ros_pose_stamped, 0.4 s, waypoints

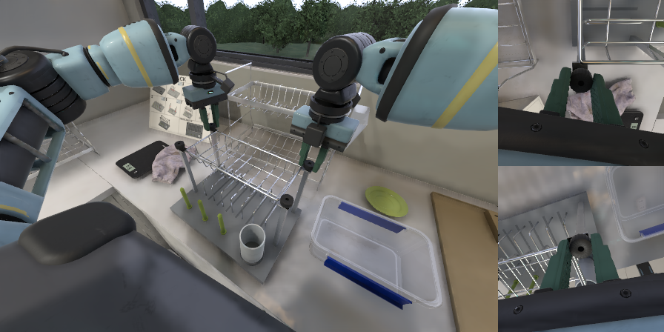R 499 38 1087, 0 0 -100, -22 -98 0, 24. L 546 358 1086, 0 0 -100, -93 37 0, 25. Base. Head 26 43. Camera 171 37 1352, 65 33 -68, 45 -90 0
right_pose: {position: {x: 0.4989, y: 0.0379, z: 1.0869}, orientation: {x: -0.994, y: 0.110, z: -0.001, w: 0.000}}
right_gripper: {position: 0.0244}
left_pose: {position: {x: 0.5465, y: 0.3578, z: 1.0861}, orientation: {x: -0.559, y: 0.829, z: 0.001, w: 0.000}}
left_gripper: {position: 0.0247}
base: {forward: 0.0000, left: 0.0000, turn_left: 0.000}
head: {pan: 0.462, tilt: 0.751}

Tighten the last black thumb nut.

right_pose: {position: {x: 0.4991, y: 0.0376, z: 1.0859}, orientation: {x: -0.838, y: 0.546, z: -0.001, w: 0.000}}
right_gripper: {position: 0.0002}
left_pose: {position: {x: 0.5465, y: 0.3578, z: 1.0841}, orientation: {x: -0.126, y: 0.992, z: 0.001, w: 0.001}}
left_gripper: {position: 0.0000}
base: {forward: 0.0000, left: -0.0001, turn_left: 0.000}
